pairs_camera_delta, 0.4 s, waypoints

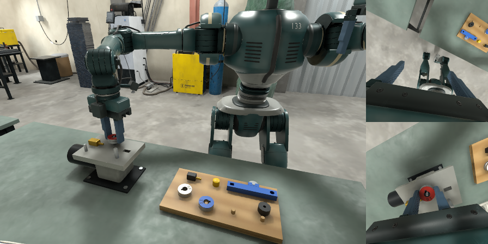R -198 42 580, 0 90 44, 88 21 -42, 36. L 452 -178 490, 0 90 44, -100 -4 9, 110. Base. Camera 420, 0 -90 -44

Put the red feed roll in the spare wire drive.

R: position x=+0 y=+7 z=+4 rotation rx=+0.3 ry=+0.0 rz=-0.5 grip=-36 | L: position x=-1 y=+0 z=-1 rotation rx=+0.1 ry=+0.0 rz=-0.1 | base forward=+0 left=+0 turn_left=+0.0
